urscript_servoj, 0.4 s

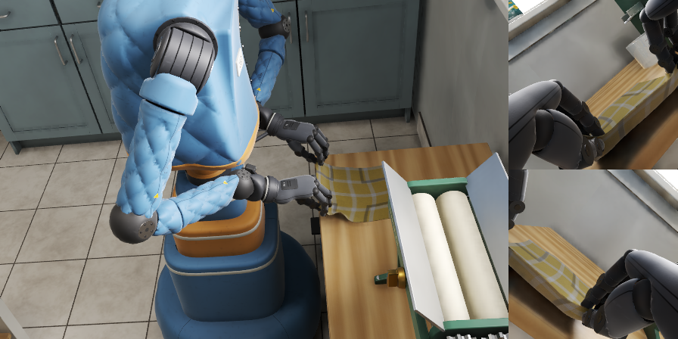R joints -27 32 -37 118 -72 -41 89, 299 -178 46, 49 3 -87, 87 6 50, 0, tips 16 40 123, 24 55 126, 6 56 125, -13 48 121. L joints 37 21 -113 107 -47 -82 101, 304 -16 49, 48 -19 -86, -80 31 -51, 0, tips 18 -43 121, 24 -55 124, 6 -55 123, -13 -51 121. Torso joints 346. Camera 278 -1169 1080, -9 74 -67, 99 2 -12
servoj([-0.4705, 0.5663, -0.6485, 2.0514, -1.2566, -0.7133, 1.5616]) # right
rq_move(255) # right
set_thumb([0.016, 0.040, 0.123]) # right
set_index([0.024, 0.055, 0.126]) # right
set_middle([0.006, 0.056, 0.125]) # right
set_ring([-0.013, 0.048, 0.121]) # right
servoj([0.6401, 0.3685, -1.9640, 1.8681, -0.8281, -1.4267, 1.7639]) # left
rq_move(255) # left
set_thumb([0.018, -0.043, 0.121]) # left
set_index([0.024, -0.055, 0.124]) # left
set_middle([0.006, -0.055, 0.123]) # left
set_ring([-0.013, -0.051, 0.121]) # left
set_torso([0.346])

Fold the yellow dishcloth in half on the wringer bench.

servoj([-0.2788, 0.6214, -0.6661, 2.2105, -0.6464, -0.9064, 1.1087]) # right
set_thumb([0.019, 0.054, 0.118]) # right
set_index([0.023, 0.043, 0.122]) # right
set_middle([0.006, 0.052, 0.123]) # right
set_ring([-0.012, 0.048, 0.120]) # right
servoj([0.7760, 0.3947, -1.8499, 1.9989, -0.4700, -1.3902, 1.5994]) # left
set_thumb([0.018, -0.048, 0.120]) # left
set_index([0.023, -0.049, 0.122]) # left
set_middle([0.006, -0.054, 0.123]) # left
set_ring([-0.013, -0.052, 0.121]) # left
